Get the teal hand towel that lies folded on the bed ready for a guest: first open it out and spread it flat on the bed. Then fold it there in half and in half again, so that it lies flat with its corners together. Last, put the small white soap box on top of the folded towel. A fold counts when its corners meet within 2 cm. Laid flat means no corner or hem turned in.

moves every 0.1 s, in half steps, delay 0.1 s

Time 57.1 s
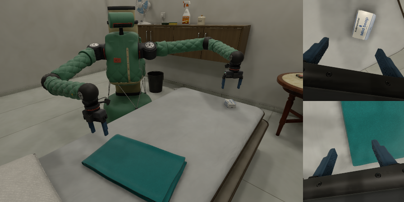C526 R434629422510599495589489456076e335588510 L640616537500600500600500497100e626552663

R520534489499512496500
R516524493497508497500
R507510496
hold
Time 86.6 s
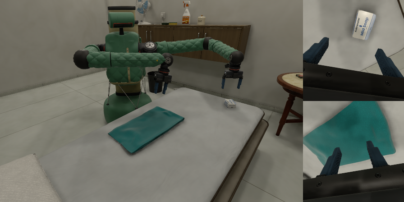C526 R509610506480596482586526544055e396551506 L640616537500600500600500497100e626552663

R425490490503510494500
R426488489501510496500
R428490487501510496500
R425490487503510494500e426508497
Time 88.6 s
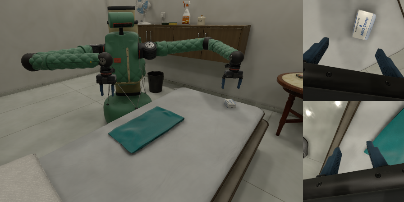C526 R429606491494600495600506499055e309557518 L640616537500600500600500497100e626552663

R424498486503518497500
R422498487501518496500
R424498489501516496500e441508540
R428500490503514497500e449502537
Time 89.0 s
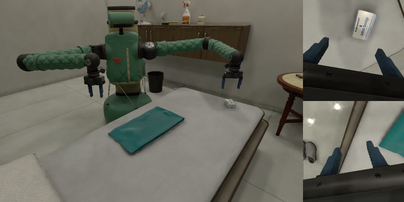C526 R411606487497600498599503484055e295559526 L640616537500600500600500497100e626553662

R436498490503514497500
R445498490501514496500
R455496491500510497500
R466498494501508499500
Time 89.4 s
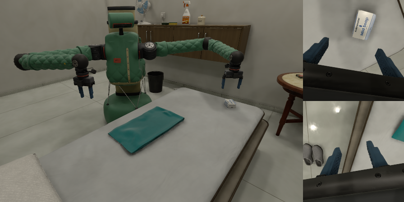C526 R398607485499600499597500474055e284560535 L640616537500600500600500497100e626553662

R477498497
R487498499500502500500
hold
hold
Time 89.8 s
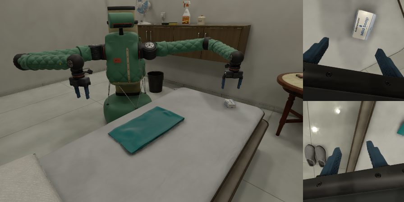C526 R393607484500600500596500471055e280561538 L640616537500600500600500497100e626553662

hold
L489492497499498499496
L477490491
L467488484501496499500
L458486480503494497496
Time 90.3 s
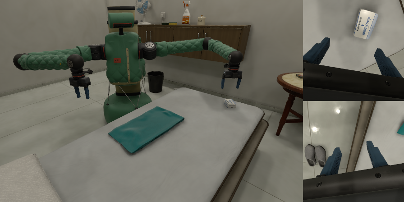C526 R393607484500600500596500471055e280561538 L638615536500600499600500498096e626553662

L443484477503494497500
L431482473501492496496
L424484469501490496500
L418484463501490496496
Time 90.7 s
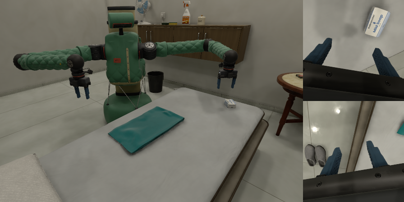C526 R393607484500600500596500471055e280561538 L626613531503600501600497503088e627556656

L418482463503492497500
L418482463504490496496
L421486463503490494500
L421490460501490496496e497534424
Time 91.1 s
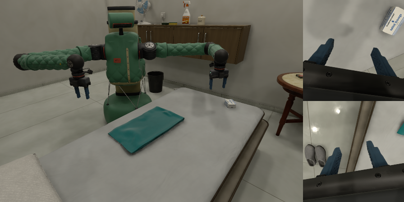C526 R393607484500600500596500471055e280561538 L611610524505600503599495509080e627563644

L419492459503490497500e494534418
L422492462504492496496
L421492460503492494500
L418492458501490496496
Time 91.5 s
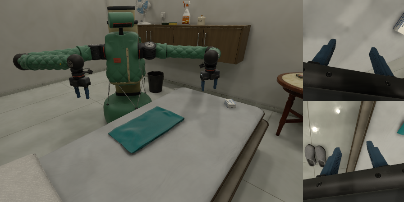C526 R393607484500600500596500471055e280560538 L592608514509599506598490517073e626570629

L422490459503490497500
L424490460503490497496
L422492459501490496500
L421494458503490494496e472508412
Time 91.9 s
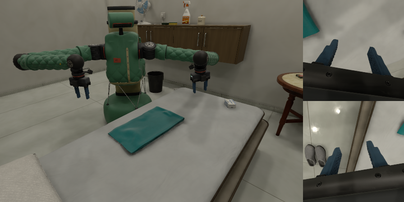C526 R393607484500600500596500471055e280560538 L574607504511599509596487525065e622577610

L421494458503490494500e473480417
L419492459501492496496e470464417
L421496460503492497500e470458422
L424494460501490496496e465452419
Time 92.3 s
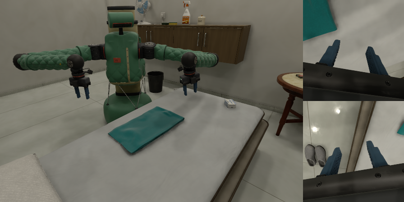C526 R393607484500600500596500471055e280560538 L557607495514598512593483531057e616574592

Re506508497 L424496460503490494500e460458421
Re503506497 L424496460503492494497e456452419
L424496460501494493500
L422494465501494493500
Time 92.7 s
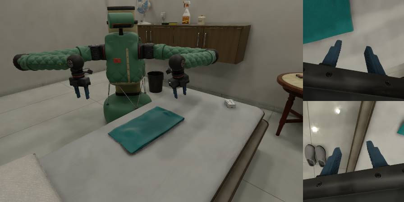C526 R393607484500600500596500471055e280561538 L540607486517597516590478537050e608563576

L421500463503494494500e442436425
Re503500497 L421496460501496496500e436416425
L414488453501494493500e427430418
L415492455501494493500e422452419
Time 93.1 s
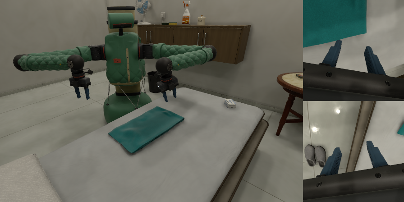C526 R393607484499600500596501471055e280561538 L524607477521596518587473540050e597553560

L422508459503494494500e424474426
L419504456501494496500e422490428
L422502456500494494500e417484431
L422502453501494493500e407470432
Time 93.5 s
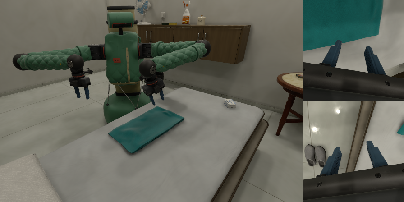C526 R393607484500600500596500471055e280560538 L506607467525595521584468544050e581545545

L425502453501494493500e410484438
L424506455501496496500e412504441
L426508455501494496500e407510441
L429506455501494493500e402496448
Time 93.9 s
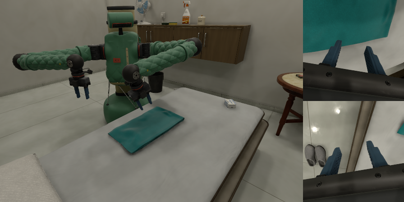C526 R393607484500600500596500471055e280560538 L491608458528593524581464547050e562540532

L428506453501494493500e394488450
L429508452501494493500e391500453
L429512452501494493500e390518455
L431514453503494494500
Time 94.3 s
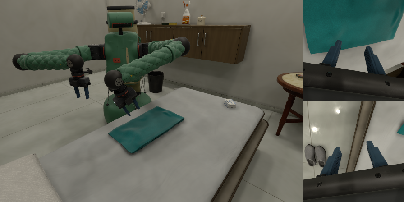C526 R393607484500600500596500471055e280560538 L473611446532591528576458550050e541538521

L431514453501494493500
L429518455501494493500
L426522455503492492500
L428526456501492490500e356552472
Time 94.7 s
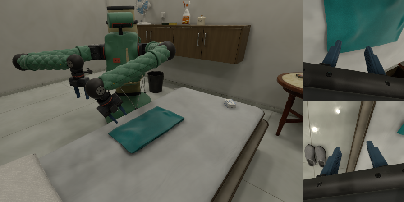C526 R393607484500600500596500471055e280560538 L457615435535588531571453553050e518543514

L436538459503492489500e350558483
L451546462504492487500
L465560470506494489500
L480562480504498490500
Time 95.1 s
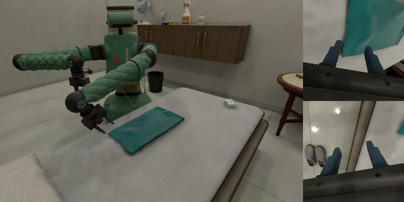C526 R393607484500600500596500471055e280560538 L444622427539584537564446555050e489554510

L490556490503500492500
L494546497501500493500
L497536503501500496500
L500526506501500496500
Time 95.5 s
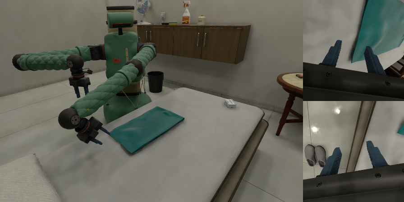C526 R393607484500600500596500471055e280560538 L439636422544580541558440554050e470568511

L503512506
hold
L506496508
hold
